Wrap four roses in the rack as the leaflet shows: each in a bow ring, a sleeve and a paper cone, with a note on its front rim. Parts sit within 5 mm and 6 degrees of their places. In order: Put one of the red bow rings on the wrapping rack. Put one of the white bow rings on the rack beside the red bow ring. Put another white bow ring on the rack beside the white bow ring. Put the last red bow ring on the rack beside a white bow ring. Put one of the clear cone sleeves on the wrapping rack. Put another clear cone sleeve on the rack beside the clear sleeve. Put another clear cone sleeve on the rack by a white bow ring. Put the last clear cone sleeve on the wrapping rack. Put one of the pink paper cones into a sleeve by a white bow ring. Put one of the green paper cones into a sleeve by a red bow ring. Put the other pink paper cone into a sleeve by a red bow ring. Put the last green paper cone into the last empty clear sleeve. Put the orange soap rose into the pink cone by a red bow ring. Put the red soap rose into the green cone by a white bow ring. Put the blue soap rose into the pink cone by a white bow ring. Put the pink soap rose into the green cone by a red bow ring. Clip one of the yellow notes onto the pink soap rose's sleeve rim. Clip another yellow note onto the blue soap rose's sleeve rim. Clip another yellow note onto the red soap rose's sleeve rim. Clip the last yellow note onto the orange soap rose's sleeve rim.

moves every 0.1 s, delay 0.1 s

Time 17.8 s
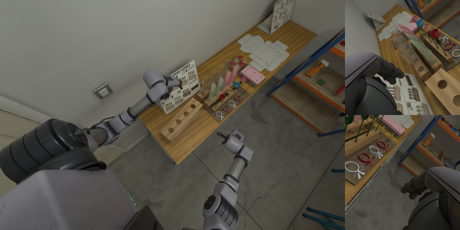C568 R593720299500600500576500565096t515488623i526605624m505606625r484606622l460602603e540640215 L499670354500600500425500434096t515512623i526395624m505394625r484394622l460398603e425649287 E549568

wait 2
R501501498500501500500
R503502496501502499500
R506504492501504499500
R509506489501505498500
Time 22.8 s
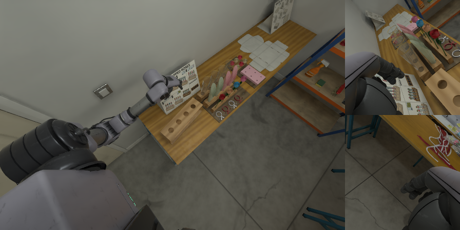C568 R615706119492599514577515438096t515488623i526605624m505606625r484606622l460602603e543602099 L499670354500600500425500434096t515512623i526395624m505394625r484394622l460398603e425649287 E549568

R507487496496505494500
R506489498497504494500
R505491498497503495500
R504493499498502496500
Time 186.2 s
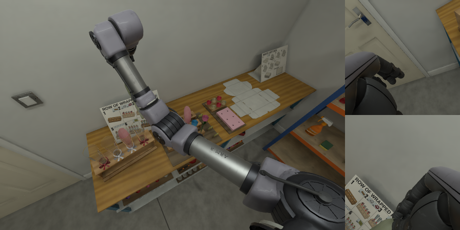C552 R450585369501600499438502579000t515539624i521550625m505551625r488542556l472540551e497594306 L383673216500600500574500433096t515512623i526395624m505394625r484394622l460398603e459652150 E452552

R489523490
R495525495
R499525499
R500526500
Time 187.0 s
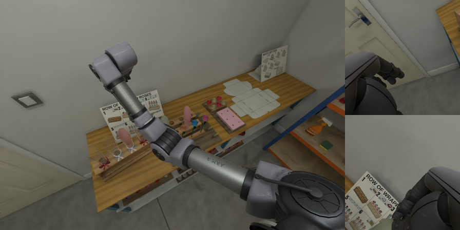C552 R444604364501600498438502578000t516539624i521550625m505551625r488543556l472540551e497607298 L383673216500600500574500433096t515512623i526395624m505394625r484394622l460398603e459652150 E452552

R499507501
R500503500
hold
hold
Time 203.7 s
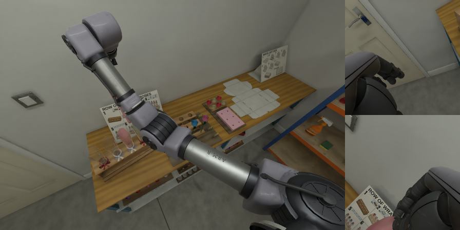C552 R435585362501600498433503574000t515541624i521553625m505551625r488542556l472540551e491588300 L383673216500600500574500433096t515512623i526395624m505394625r484394622l460398603e459652150 E452552

R481500488
R484499490
R488500493500499500500
R492500495
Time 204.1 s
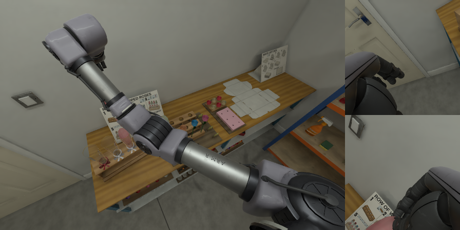C552 R426585357501600498432502573000t515541624i521553625m505551625r488542556l472540551e487584295 L383673216500600500574500433096t515512623i526395624m505394625r484394622l460398603e459652150 E452552

R496500498
hold
hold
hold
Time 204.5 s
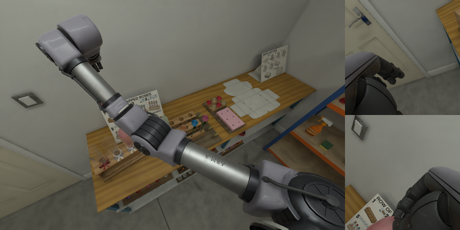C552 R424585356501600498431502573000t515541624i521553625m505551625r488542556l472540551e487584295 L383673216500600500574500433096t515512623i526395624m505394625r484394622l460398603e459652150 E452552

B500504500
B502514500
B503528500
B505542500
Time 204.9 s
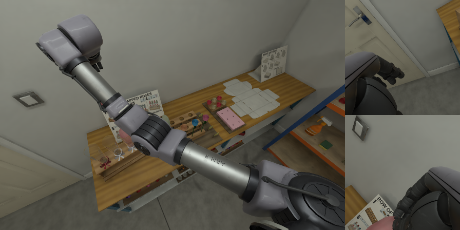C552 R419580361501600498432502573000t515541624i521553625m505551625r488542556l472540551e483579301 L378669221500600500574500433096t515512623i526395624m505394625r484394622l460398603e455647156 E452552

B506553500
B507558500
B507559499
B506556499
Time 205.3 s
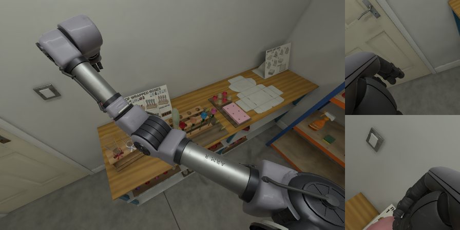C553 R420582360501600497432502574000t515541624i521553625m505551625r488542556l472540551e485581300 L378671221500600500574500432096t515512623i526395624m505394625r484394622l460398603e455649156 E452552

B505547500
B504535500
B503521500
hold
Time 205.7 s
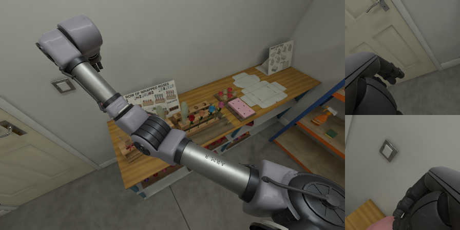C552 R419582354500600497432502573000t515541624i521553625m505551625r488542556l472540551e482581293 L377671214500600500574500433096t515512623i526395624m505394625r484394622l460398603e453649148 E452552

hold
hold
hold
hold
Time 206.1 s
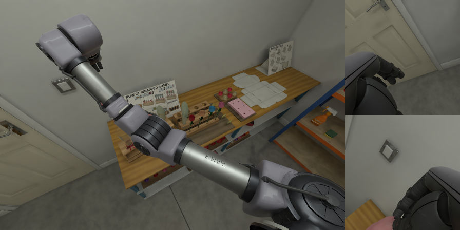C552 R419586353501600498431502573000t515541624i521553625m505551625r488542556l472540551e482584292 L378674213500600500575500433096t515512623i526395624m505394625r484394622l460398603e454652147 E452552

hold
R500503500
R499507499
R499512498500500499500
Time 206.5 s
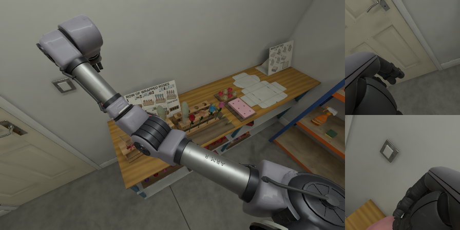C552 R419586353501600498431502573000t515541624i521553625m505551625r488542556l472540551e482585292 L378674213500600500575500433096t515512623i526395624m505394625r484394622l460398603e454652147 E452552

R499515498501500499500
R499519498501500499500
R499522498
R499526499
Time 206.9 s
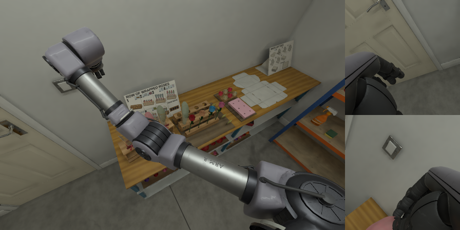C552 R418595352502600498431503573000t515541624i521553625m505551625r488542556l472540551e482591290 L378674213500600500575500433096t515512623i526395624m505394625r484394622l460398603e454652147 E452552

R500528500
R500530500
R499530499
R499529499
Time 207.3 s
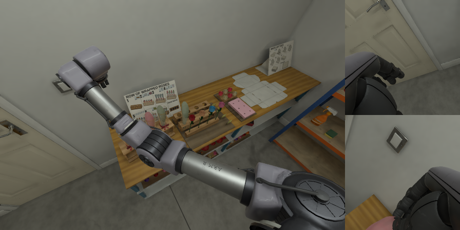C552 R418607352502600498431503573000t515541624i521553625m505551625r488542556l472540551e484600288 L378674213500600500575500433096t515512623i526395624m505394625r484394622l460398603e454652147 E452552

R500529500
R500530500
R500529500
R500530500
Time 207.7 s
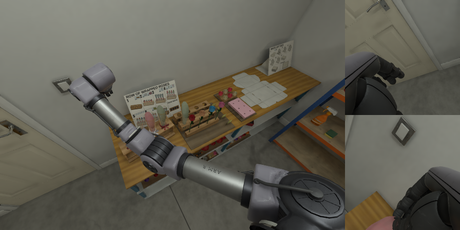C552 R418618351502600498431503573000t515541624i521553625m505551625r488542556l472540551e485605286 L378674213500600500575500433096t515512623i526395624m505394625r484394622l460398603e454652147 E452552

R500530500
R500530500
R500530500
R501530500
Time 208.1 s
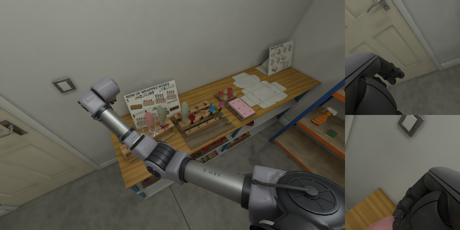C552 R418631351502600498431503573000t515541624i521553625m505551625r488542556l472540551e488612284 L378674213500600500575500433096t515512623i526395624m505394625r484394622l460398603e454652147 E452552

R501528500
R500526499
R499524499
R499520500
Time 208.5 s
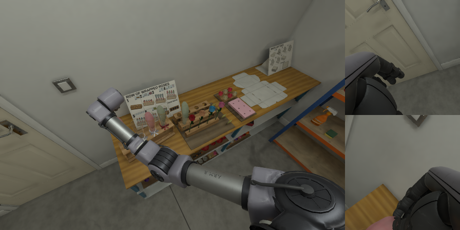C552 R418643351502600498431503573000t515541624i521553625m505551625r488542556l472540551e490617282 L378674213500600500575500433096t515512623i526395624m505394625r484394622l460398603e454652147 E452552

R500516500
R500512500
R500509500
R500505500
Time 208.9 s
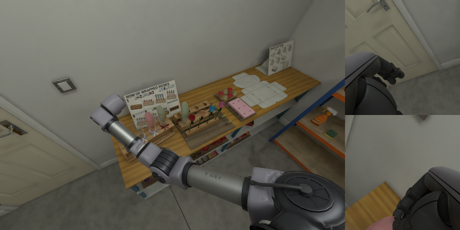C552 R418649351502600498431503573000t515541624i521553625m505551625r488542556l472540551e491619281 L378674213500600500575500433096t515512623i526395624m505394625r484394622l460398603e454652147 E452552

hold
hold
hold
R500501500
R500503500
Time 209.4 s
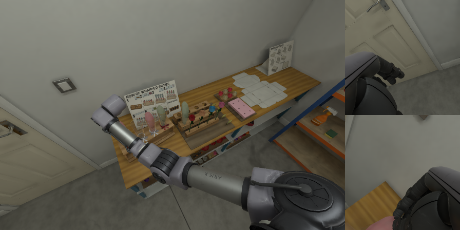C552 R418650351502600498431502573000t515541624i521553625m505551625r488542556l472540551e492620281 L378674213500600500575500433096t515512623i526395624m505394625r484394622l460398603e454652147 E452552

R500505500
R500506500
R500506500
R500505500
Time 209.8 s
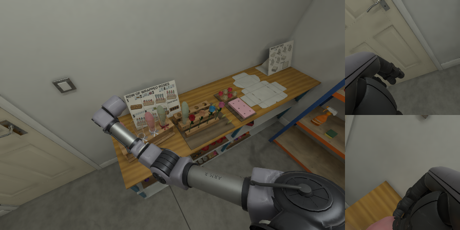C552 R418652351502600498431503573000t515541624i521553625m505551625r488542556l472540551e492620281 L378674213500600500575500433096t515512623i526395624m505394625r484394622l460398603e454652147 E452552

R500505500
R500505500t501510496i500496499m500496498r500501500
R500506500
R500505500
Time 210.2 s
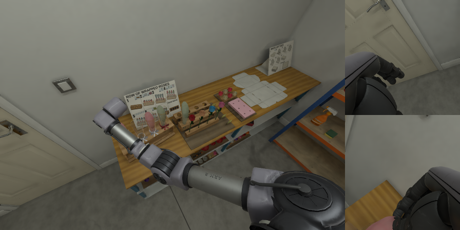C552 R418654351502600498431503573000t515541624i521554625m505551625r488542556l472540551e492621281 L378674213500600500575500433096t515512623i526395624m505394625r484394622l460398603e454652147 E452552

R501505500
R500505500
R500506500
R500505500
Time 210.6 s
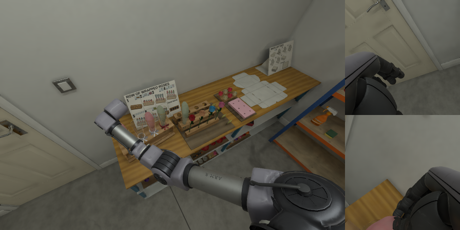C552 R418657351502600498431503573000t515541624i521554625m505551625r488543556l472540551e493621281 L378674213500600500575500433096t515512623i526395624m505394625r484394622l460398603e454652147 E452552

R500505500
R500505500
R500506500
R500506500
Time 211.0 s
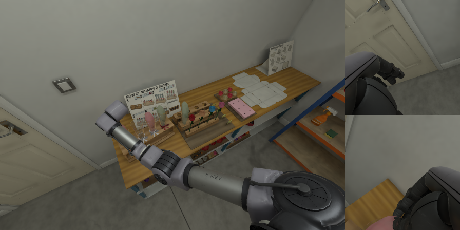C552 R418659351502600498431503573000t515541624i521554625m505551625r488543556l472540551e493622281 L378674213500600500575500433096t515512623i526395624m505394625r484394622l460398603e454652147 E452552

R500506500
R500505500
R500505500
R500505500
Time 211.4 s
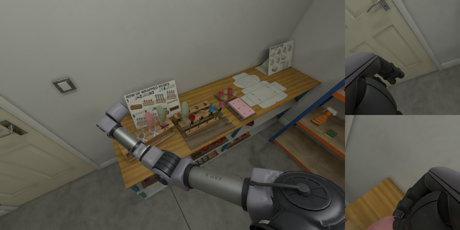C552 R418661351502600498431503573000t515541624i521554625m505551625r488543556l472540551e493622281 L378674213500600500575500433096t515512623i526395624m505394625r484394622l460398603e454652147 E452552

R500504500
R500500500
hold
hold
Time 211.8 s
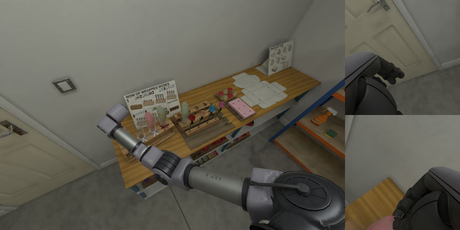C552 R418662351502600498431502573000t515541624i521554625m505551625r488543556l472540551e493622281 L378674213500600500575500433096t515512623i526395624m505394625r484394622l460398603e454652147 E452552

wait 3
Rt500509497i500495498
Rt500504499i500498499m500498499
Rt501500500i500501500m500501500
Rt501500500
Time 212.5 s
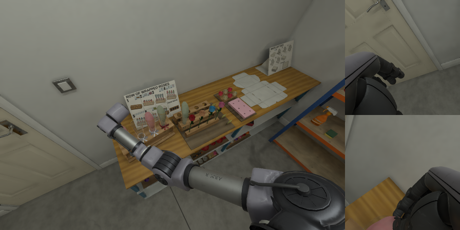C552 R418662351502600498431502573000t515540624i521554625m505552625r488543556l472540551e493622281 L378674213500600500575500433096t515512623i526395624m505394625r484394622l460398603e454652147 E452552

Rt500499500i500501500m500501500
Ri500501500m500501500
Rt500498500i500502500m500502500
Rt500495500i501505500m500506500r500499501l500500501
Rt500491500i501508500m500510500r500498505l500499504
Rt500490500i501509500m500510500r500499505l501498505
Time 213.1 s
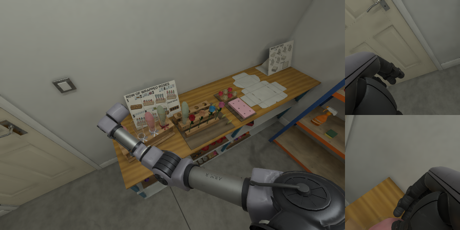C552 R418662351502600498431502573010t515534624i522560625m505559625r488542558l472539553e493622281 L378674213500600500575500433096t515512623i526395624m505394625r484394622l460398603e454652147 E452552

Rt500494500m500507500r500499506l500498505
Rr500499505l500499504
Rr500499504
R500499500
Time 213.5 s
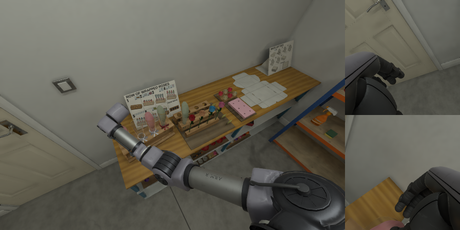C552 R418662351502600498431502573023t515528624i522566625m505566625r489540564l473537558e493622281 L378674213500600500575500433096t515512623i526395624m505394625r484394622l460398603e454652147 E452552

Rl500500501
R500496500
R500492500
R500487500
